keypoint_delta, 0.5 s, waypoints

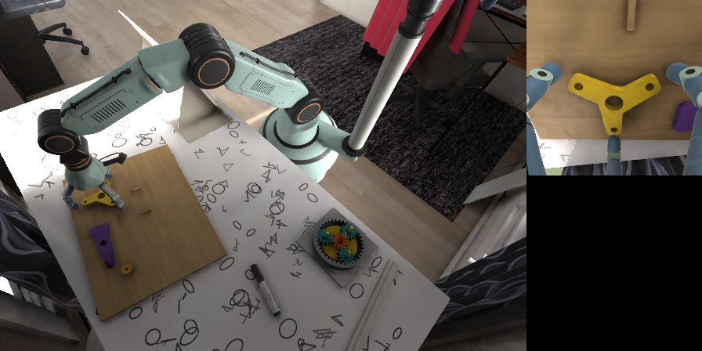R -391 723 435, -1 100 1, 3 1 -100, 122, tips 0 -69 147, 60 34 146, -60 34 146. Base. Camera 753, 7 80 59, 100 -9 0

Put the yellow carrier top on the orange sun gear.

R500503500501501485500500515t500511500i491495500m508496500 B500500500
